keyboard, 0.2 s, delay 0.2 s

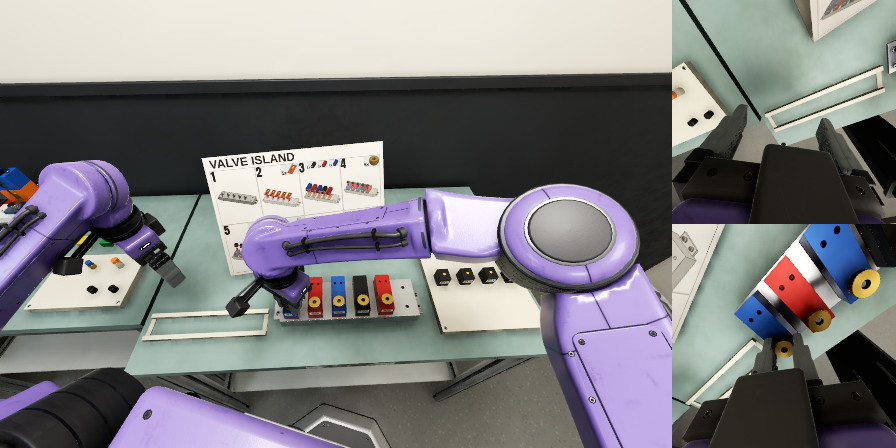R -97 521 235, 0 100 0, 86 0 -52, 24. L -358 454 282, 0 100 0, 84 0 -54, 92. Base. Head 14 49. Camera 601, 0 75 66, 100 0 0

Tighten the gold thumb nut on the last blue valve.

R> e4 x23
